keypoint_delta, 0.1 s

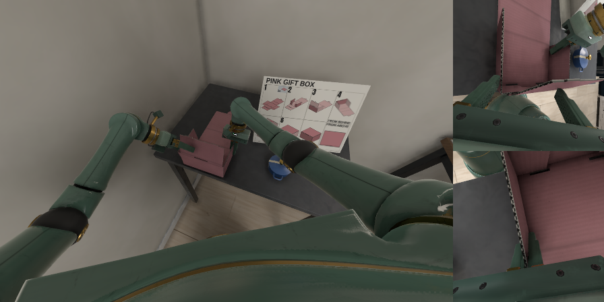R 30 584 398, -13 94 -32, -94 -1 35, 2. L -172 497 356, 63 76 14, 72 -51 -46, 98. Base. Camera 1461, 0 82 57, 100 0 0

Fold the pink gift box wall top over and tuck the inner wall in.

R500503499497501502506501499 L503503506495500501511494493
